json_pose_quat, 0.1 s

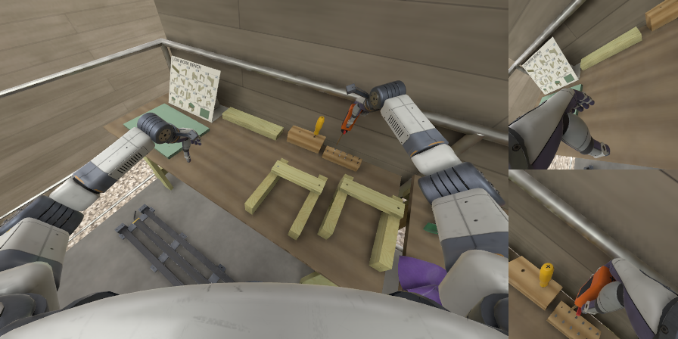R 762 -419 228, 14 10 -99, 92 -39 9, 38, tips 12 16 128, 21 69 129, 2 68 125, -10 42 58, -22 41 53. L 630 255 168, 0 0 -100, -98 19 0, 84, tips 15 2 125, 21 -96 126, 4 -96 125, -12 -97 122, -27 -96 107. Base. Head 0 52. Camera 127 0 684, 62 0 -79, 0 -100 0
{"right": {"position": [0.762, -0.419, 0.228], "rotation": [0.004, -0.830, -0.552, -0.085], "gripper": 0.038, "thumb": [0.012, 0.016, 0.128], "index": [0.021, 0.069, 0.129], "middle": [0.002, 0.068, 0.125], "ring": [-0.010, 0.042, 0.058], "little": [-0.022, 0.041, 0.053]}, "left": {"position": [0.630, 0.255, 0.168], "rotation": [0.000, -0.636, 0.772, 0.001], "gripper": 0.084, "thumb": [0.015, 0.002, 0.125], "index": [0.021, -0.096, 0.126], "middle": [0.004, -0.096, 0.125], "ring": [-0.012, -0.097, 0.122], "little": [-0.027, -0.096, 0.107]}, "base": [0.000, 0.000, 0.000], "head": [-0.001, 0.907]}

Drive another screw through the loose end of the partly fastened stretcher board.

{"right": {"position": [0.761, -0.420, 0.226], "rotation": [-0.001, -0.830, -0.551, -0.087], "gripper": 0.023, "thumb": [0.012, 0.037, 0.126], "index": [0.021, 0.063, 0.128], "middle": [0.004, 0.053, 0.118]}, "left": {"position": [0.629, 0.255, 0.168], "rotation": [0.000, -0.636, 0.772, 0.000], "thumb": [0.016, 0.002, 0.125], "ring": [-0.012, -0.096, 0.122], "little": [-0.028, -0.097, 0.106]}, "head": [-0.003, 0.907]}
